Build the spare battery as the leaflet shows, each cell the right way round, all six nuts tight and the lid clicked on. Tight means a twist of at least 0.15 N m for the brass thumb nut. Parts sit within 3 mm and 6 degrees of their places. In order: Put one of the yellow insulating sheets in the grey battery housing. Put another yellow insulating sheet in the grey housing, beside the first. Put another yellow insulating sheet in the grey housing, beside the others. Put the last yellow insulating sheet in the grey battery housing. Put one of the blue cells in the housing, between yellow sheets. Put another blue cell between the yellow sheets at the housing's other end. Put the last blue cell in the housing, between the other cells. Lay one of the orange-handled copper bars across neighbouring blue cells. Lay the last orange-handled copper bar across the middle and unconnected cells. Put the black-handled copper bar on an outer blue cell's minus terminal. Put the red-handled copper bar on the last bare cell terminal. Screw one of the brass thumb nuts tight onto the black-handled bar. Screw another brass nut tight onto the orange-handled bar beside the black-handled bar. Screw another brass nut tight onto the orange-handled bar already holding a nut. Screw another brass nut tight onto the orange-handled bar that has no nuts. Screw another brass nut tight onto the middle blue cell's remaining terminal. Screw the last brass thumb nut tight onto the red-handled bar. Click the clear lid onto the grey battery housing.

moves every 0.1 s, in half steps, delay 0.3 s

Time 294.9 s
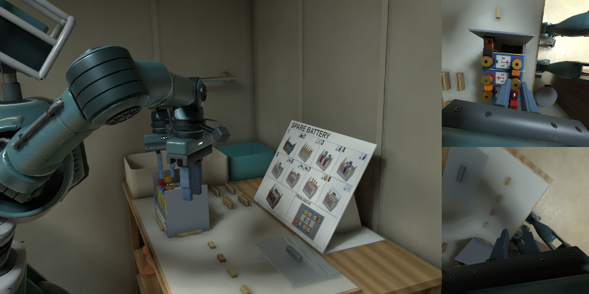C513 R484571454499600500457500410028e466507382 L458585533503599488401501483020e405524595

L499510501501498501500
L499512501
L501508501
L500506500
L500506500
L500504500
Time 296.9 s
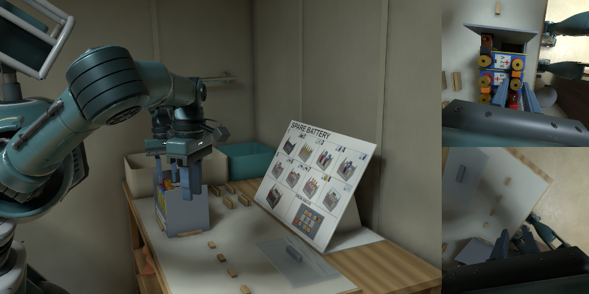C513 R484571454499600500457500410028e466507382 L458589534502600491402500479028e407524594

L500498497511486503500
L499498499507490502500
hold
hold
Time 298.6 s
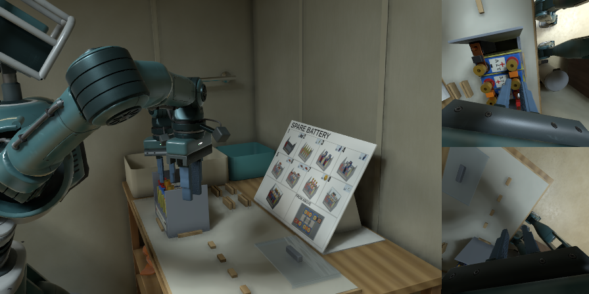C513 R484571454499600500457500410028e466507382 L458589533500600502404500528019e412524592

L501502501500608500500e501508501
L501502501500608500500
L501502501500610500500
L501502501500610500500e501510501
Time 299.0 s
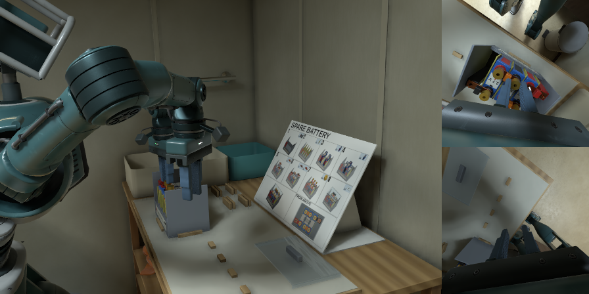C513 R484571454499600500457500410028e466507382 L458589533500600502456498590019e412526592

L501502501500608500500
L501502501500608500500
L501502501500610500500e500510503
L500502500499610501500
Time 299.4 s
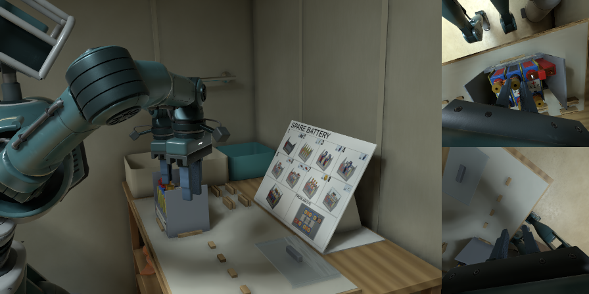C513 R484571454499600500457500410028e466507382 L458589533500600502538498593019e412529593

L500502500499608501500
L500502500500608500500e500508503
L500502500500610500500
L500502500499610501500e500504500
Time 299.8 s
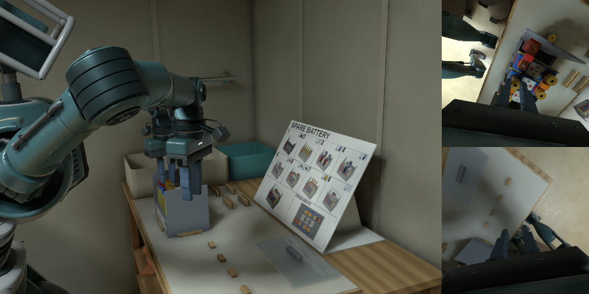C513 R484571454499600500457500410028e466507382 L458589533500600502590499544019e412531593

L500502500499608501500
L500502500500610500500
L499502501500610500500
L499502501499608501500e501504499
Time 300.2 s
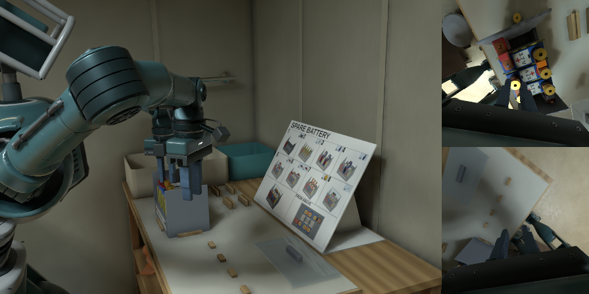C513 R484571454499600500457500410028e465507382 L458589533500600502588501453019e413533593

L499502501499608501500
L499502501500610500500
L499502501500602500514
L499502501500564500509e500500500
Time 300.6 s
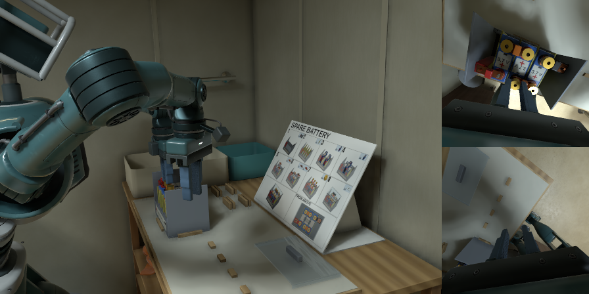C513 R484571454499600500457500410028e465507382 L458589533500600502525502403019e413535593

hold
hold
hold
hold
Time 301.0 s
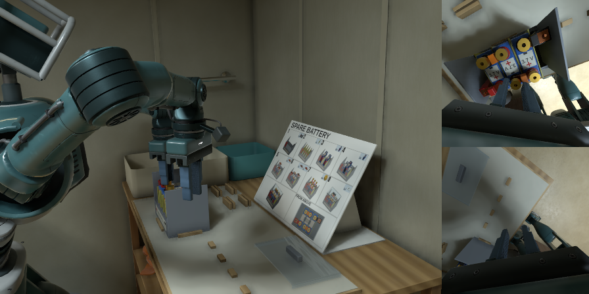C513 R484571454499600500457500410028e466507382 L458589534500600502466502406028e413535594

L500498500500454500500
L500498500500410500500
L500498500500394500500e499488499
L500500500500394500500
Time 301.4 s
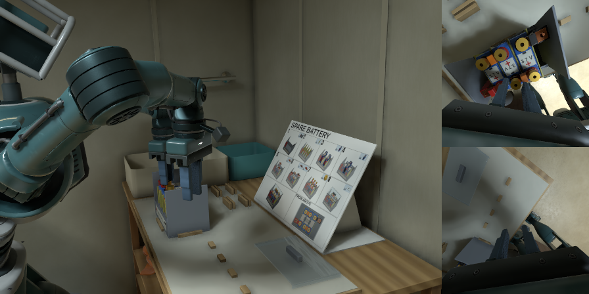C513 R484571454499600500457500410028e466507382 L458589534500600502480502402028e413535594

L501500499500392500500
L500500500500392500500
L500500500501394501500e501492499
L500500500501394501500
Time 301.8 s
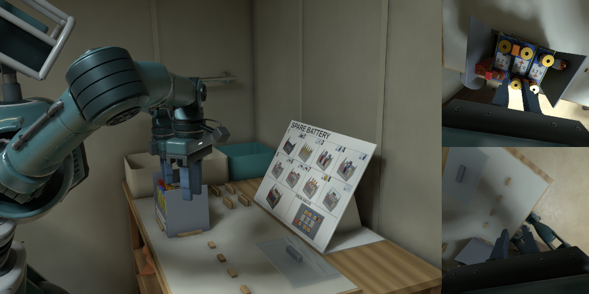C513 R484571454499600500457500410028e466507382 L458589533500600502557501418028e412534594

L501500499501394499500e500488497
L500500500501392499500
L500500500500392500500
L500500500500394500500e499488499
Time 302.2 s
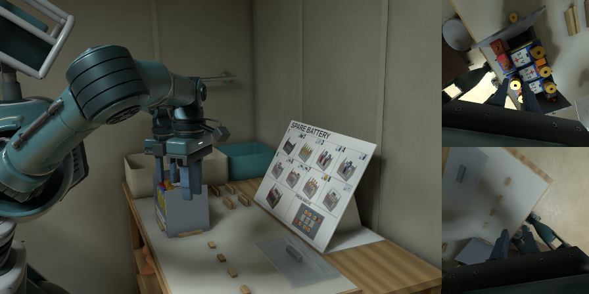C513 R484571454499600500457500410028e466507382 L458589533500600502599500485028e412532593

L500500500500394500500
L501500499500392500500
L500500500500392500500e499490499
L500500500500394500500
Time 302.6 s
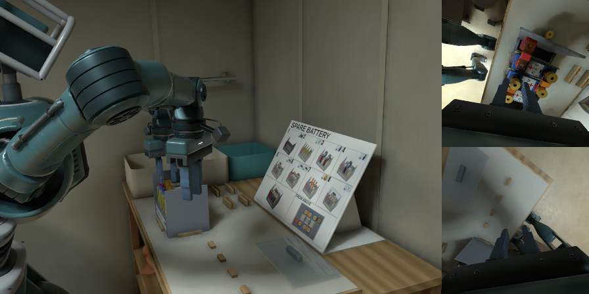C513 R484571454499600500457500410028e466507382 L458589533500600502578498562028e412530593

L499500499500394500500
L501500499500392500500e500484494
L500500500500392500500
L500500500500392500500
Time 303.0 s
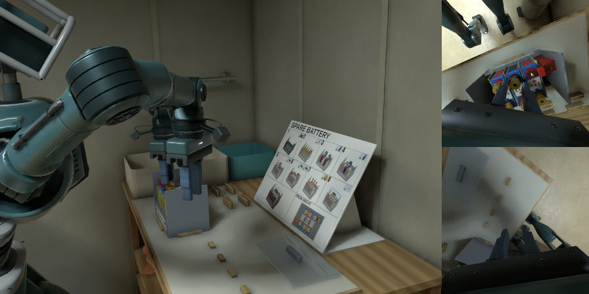C513 R484571454499600500457500410028e466507382 L458589533500600502508498600028e412528593

L500500500500394500500
L500500500500394500500e499484496
L500500500500392500500
L499500499500392500500
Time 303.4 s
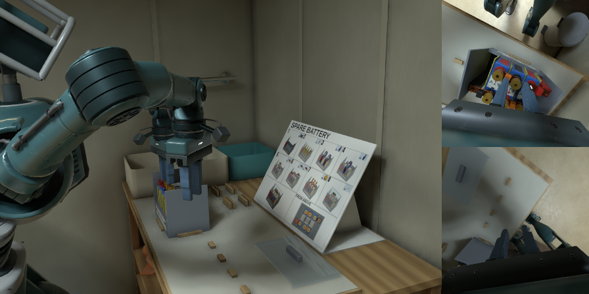C513 R484571454499600500457500410028e465507382 L458589533500600502433499574028e412526592

L501500499500394500500
L500500500500402500500e499484496
L500500500500438500500
hold
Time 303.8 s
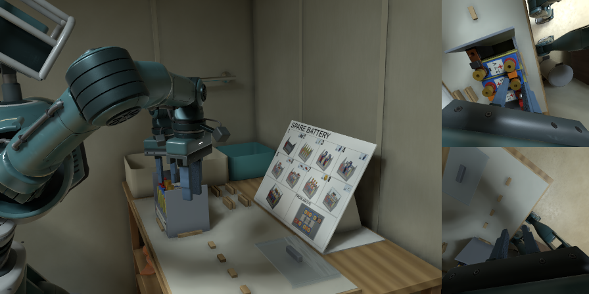C513 R484571454499600500457500410028e466507382 L458589533500600502400500501028e412523591

hold
L500500500500500500472
hold
hold
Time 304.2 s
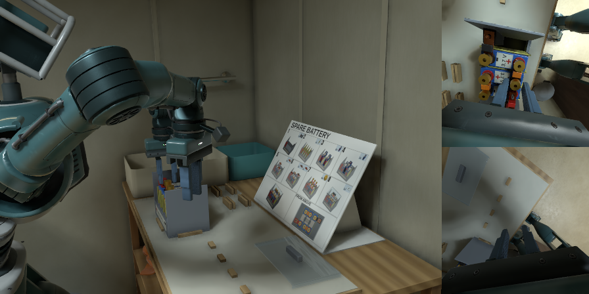C513 R484571454499600500457500410028e466507382 L458589533500600502404501474028e411521591

hold
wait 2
L500500500500548500500
L500500500500594500500
L501500501500606500500
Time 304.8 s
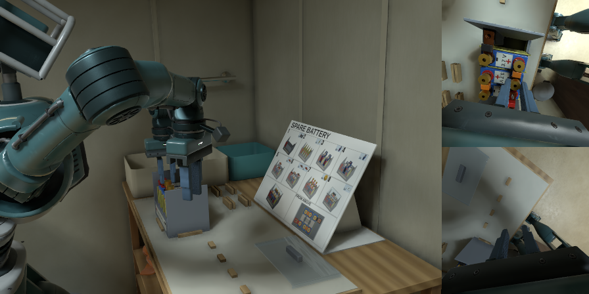C513 R484571454499600500457500410028e466507382 L458589533500600502404501473020e411521591

L501500501500608500500e500510503
L501500501500608500500
L501500501500610500500
L503500503499610499500e500508503
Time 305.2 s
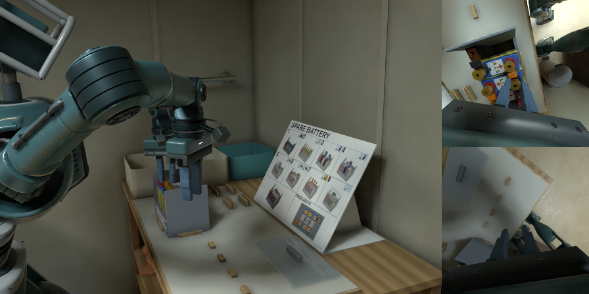C513 R484571454499600500457500410028e466507382 L458589533500600502408499538020e412524592

L504500501499610499500
L504500501500610500500
L503500500499608499500
L503500500499608499500e499506501
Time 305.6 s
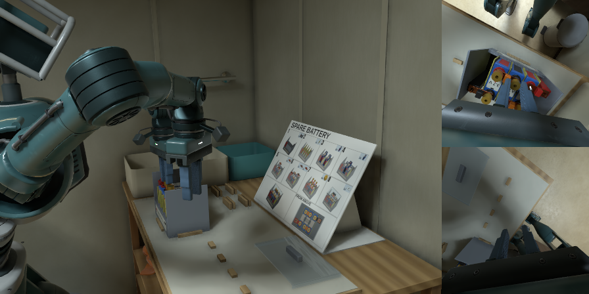C513 R484571454499600500457500410028e466507382 L458589533500600502467498594020e412527592

L503500500499610499500
L504500499499610499500
L504500499500610500500
L501500499499608501500e503506500
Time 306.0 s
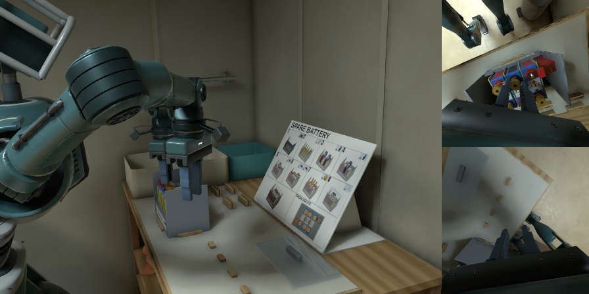C513 R484571454499600500457500410028e465507382 L458589534500600502547498588020e412529593

L501500499497608500500
L501500499497610500500
L501500499500610500500e501508501
L500500497500610500500
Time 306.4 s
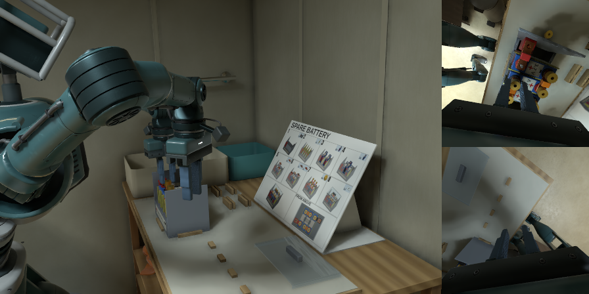C513 R484571454499600500457500410028e466507382 L458589534500600502597499524020e412531593

L499500499500608500500
L499500499499610501500e501504499
L499500499499610501500
L497500500500610500500
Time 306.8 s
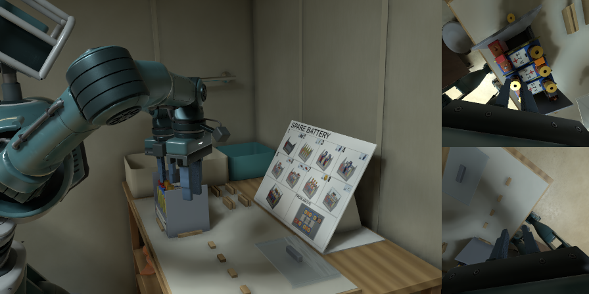C513 R484571454499600500457500410028e466507382 L458589534501600502583501444020e413534593

L497500500500608500500e499508504
L497500500499608501500
L497500503500602503515
L497500503500564503508
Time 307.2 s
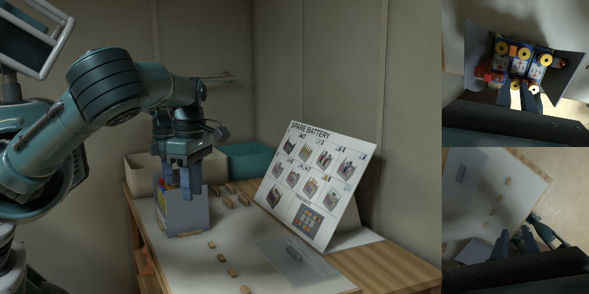C513 R484571454499600500457500410028e466507382 L458589533501600502514502401020e413535594

hold
hold
hold
hold
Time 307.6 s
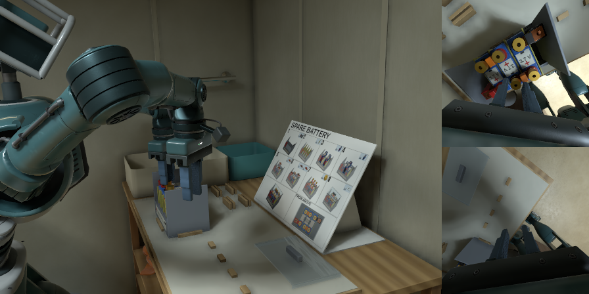C513 R484571454499600500457500410028e466507382 L458589534500600502456502410028e413537594

L500500500501454499500e499488499
L500500500501408499500
L499500499500392500500
L500500500500392500500e499490499
L500500500500392500500
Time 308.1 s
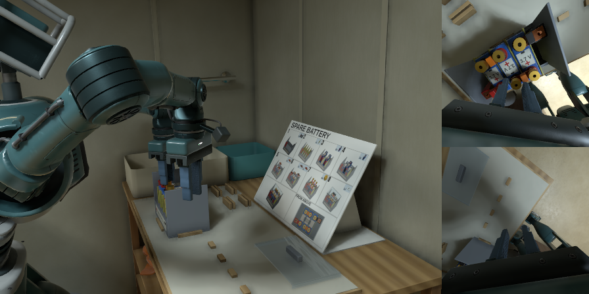C513 R484571454499600500457500410028e466507382 L458589534500600503479503402028e413535594

L501498499501392499500
L500500500501392499500
L500500500500392500500e500488497
L500500500500390500500
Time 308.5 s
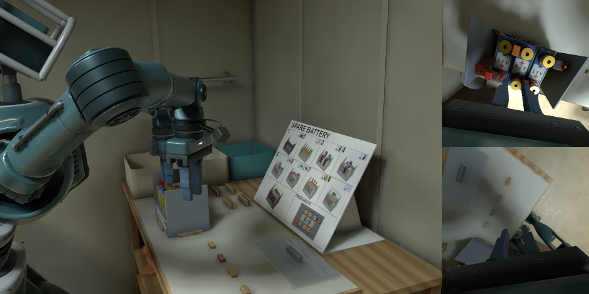C513 R484571454499600500457500410028e465507382 L458589534500600502558501418028e413534593

L500500497500390500500
L500500500500392500500
L500500500500392500500e499488499
L500500500500392500500
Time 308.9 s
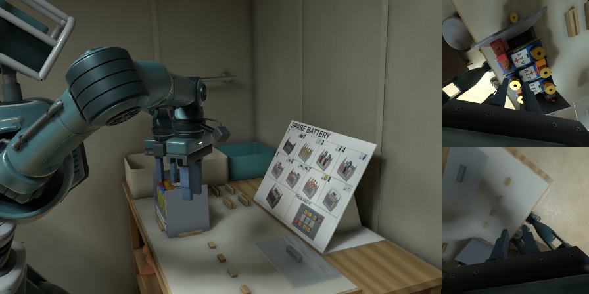C513 R484571454499600500457500410028e465507382 L458589533500600502599500488028e412532593

L500500500500392500500
L500500500500392500500e499490499
L500500500500392500500
L500500497500390500500
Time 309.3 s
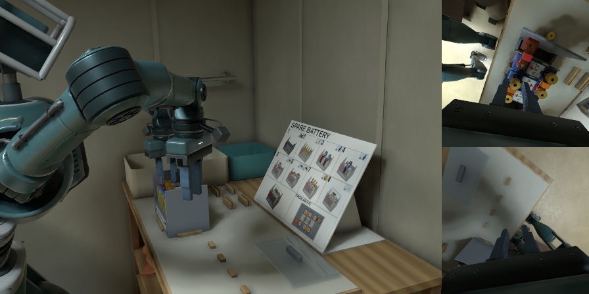C513 R484571454499600500457500410028e466507382 L458589533500600502576499565028e412530593

L500500497500390500500e500488497
L500500500500390500500
L500500500500392500500e499484496
L500500500500392500500
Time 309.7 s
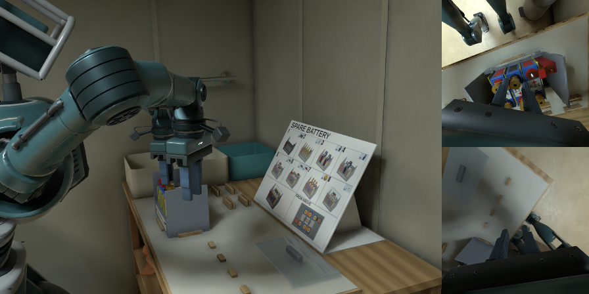C513 R484571454499600500457500410028e466507382 L458589533501600502502498600028e412528592

L500498500500392500500
L500500500500392500500
L500500500500390500500e499484496
L500500500500390500500
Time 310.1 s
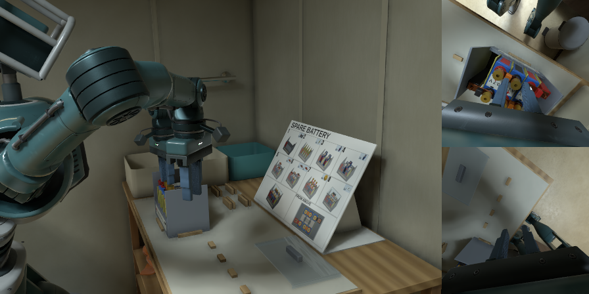C513 R484571454499600500457500410028e466507382 L458589533501600502428499569028e412525592

L501500499500400500500
L500500500500438500500
hold
L500500500500498500500
